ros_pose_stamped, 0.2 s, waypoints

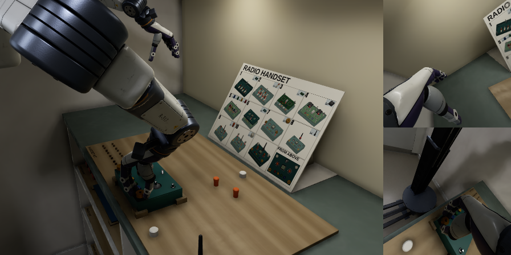R 288 -337 68, 0 0 -100, -39 92 -1, 20, tips 14 29 124, 24 65 125, 6 63 125, -10 42 56, -22 42 51. L 664 167 269, 0 0 -100, -100 1 0, 96, tips 15 12 123, 21 -106 124, 4 -106 125, -13 -106 122, -28 -104 102. Base. Camera 21 -934 509, 53 75 -39, 82 -58 0
right_pose: {position: {x: 0.2883, y: -0.3367, z: 0.0677}, orientation: {x: -0.202, y: 0.979, z: -0.002, w: 0.001}}
right_gripper: {position: 0.0204}
right_thumb: {thumb_x: 0.0135, thumb_y: 0.0286, thumb_z: 0.1243}
right_index: {index_x: 0.0238, index_y: 0.0648, index_z: 0.1252}
right_middle: {middle_x: 0.0063, middle_y: 0.0630, middle_z: 0.1253}
right_ring: {ring_x: -0.0096, ring_y: 0.0419, ring_z: 0.0557}
right_little: {little_x: -0.0220, little_y: 0.0417, little_z: 0.0509}
left_pose: {position: {x: 0.6637, y: 0.1668, z: 0.2688}, orientation: {x: -0.704, y: 0.710, z: 0.000, w: 0.002}}
left_gripper: {position: 0.0960}
left_thumb: {thumb_x: 0.0150, thumb_y: 0.0121, thumb_z: 0.1231}
left_index: {index_x: 0.0211, index_y: -0.1057, index_z: 0.1242}
left_middle: {middle_x: 0.0040, middle_y: -0.1062, middle_z: 0.1253}
left_ring: {ring_x: -0.0126, ring_y: -0.1059, ring_z: 0.1216}
left_little: {little_x: -0.0282, little_y: -0.1044, little_z: 0.1022}
base: {forward: 0.0000, left: 0.0000, turn_left: 0.000}

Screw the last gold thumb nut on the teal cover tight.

right_pose: {position: {x: 0.2889, y: -0.3356, z: 0.0677}, orientation: {x: -0.409, y: 0.913, z: -0.002, w: 0.002}}
right_gripper: {position: 0.0198}
right_thumb: {thumb_x: 0.0137, thumb_y: 0.0287, thumb_z: 0.1242}
right_index: {index_x: 0.0238, index_y: 0.0651, index_z: 0.1253}
right_ring: {ring_x: -0.0097, ring_y: 0.0419, ring_z: 0.0557}
right_little: {little_x: -0.0214, little_y: 0.0413, little_z: 0.0517}
left_pose: {position: {x: 0.6643, y: 0.1671, z: 0.2684}, orientation: {x: -0.704, y: 0.710, z: 0.000, w: 0.002}}
left_thumb: {thumb_x: 0.0150, thumb_y: 0.0120, thumb_z: 0.1231}
base: {forward: 0.0000, left: 0.0001, turn_left: 0.001}
